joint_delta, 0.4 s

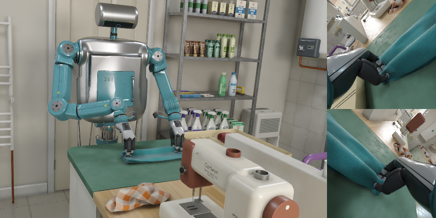R joints 33 14 -58 101 1 -84 58, 456 -40 883, 0 1 -100, 100 2 0, 13, tips 16 29 124, 21 56 124, 4 58 124. L joints 11 22 -23 113 6 -77 30, 454 202 883, 1 0 -100, -100 -2 -1, 14, tips 18 -30 123, 21 -58 124, 4 -59 124. Torso joints 386. Base. Camera 1829 -559 1417, -88 43 -21, 43 90 7

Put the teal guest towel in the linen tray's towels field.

R513496510512513475489487t500515496i499490498m501495499 L519499504512514465494486t499488497i499509497m500506499 B500500500
